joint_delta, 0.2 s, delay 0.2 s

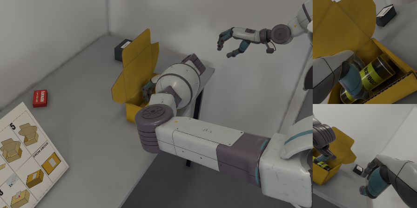R joints 53 118 -68 128 -55 -24 152, 514 -570 1025, 51 1 -86, 86 2 51, 31, tips 21 32 153, 30 84 155, 6 84 154. L joints 95 -7 -95 77 31 -93 84, 702 -287 850, 6 21 -97, -100 -1 -7, 75, tips 20 -7 153, 30 -103 155, 6 -103 155. Torso joints 474. Base. Camera 204 752 1810, 33 -69 -65, -88 -47 4

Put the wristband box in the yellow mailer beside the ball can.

R501501501501500500501499t500501500m500499500 L495503506511471492498501t500500500i500500500m500500500 B500500500
